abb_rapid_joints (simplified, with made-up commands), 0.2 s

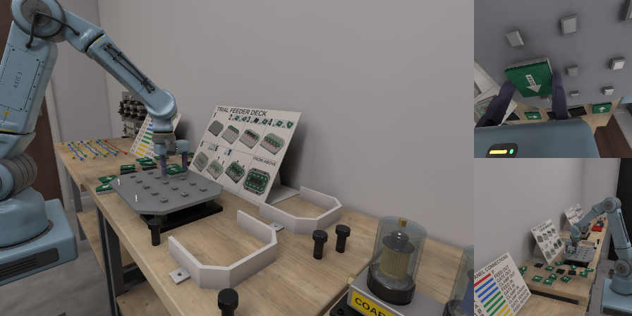R joints 29 17 7 119 -17 51 -122, 434 -160 79, 0 -1 -100, -100 2 0, 60. Torso joints 429. Base. Camera 115 -850 315, 64 72 -26, 75 -66 2
MoveAbsJ [28.7,16.8,6.8,119.3,-16.6,50.8,-122.3], v10, fine, tool0;
g_MoveTo 60.1;
Set_torso [429.3];
Set_base [0.0,0.0,0.0];

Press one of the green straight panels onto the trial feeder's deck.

MoveAbsJ [28.9,15.7,6.9,118.5,-17.0,53.0,-123.3], v60, fine, tool0;
